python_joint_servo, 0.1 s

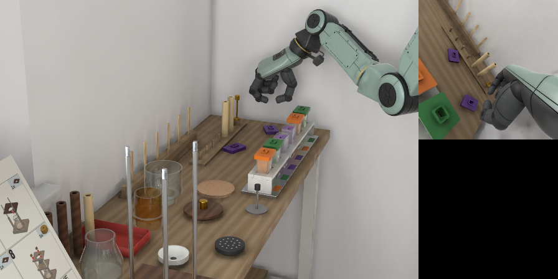R joints -9 22 91 25 -83 -59, 665 182 84, 19 -8 -98, 38 93 0, 8, tips 22 37 128, 24 75 131, 8 52 89, -14 48 79. Torso joints 653. Base. Camera -1054 955 681, 88 -30 -35, -32 -95 1
arm.servo_j([-0.155, 0.385, 1.584, 0.445, -1.456, -1.032])
arm.gripper.move(0.008)
arm.move_thumb(0.022, 0.037, 0.128)
arm.move_index(0.024, 0.075, 0.131)
arm.move_middle(0.008, 0.052, 0.089)
arm.move_ring(-0.014, 0.048, 0.079)
torso.move(0.653)
base.move(0.000, 0.000, 0.000)

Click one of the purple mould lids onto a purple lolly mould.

arm.servo_j([-0.153, 0.368, 1.540, 0.449, -1.398, -1.061])
arm.gripper.move(0.007)
arm.move_thumb(0.023, 0.037, 0.128)
arm.move_index(0.023, 0.075, 0.130)
arm.move_middle(0.007, 0.053, 0.089)
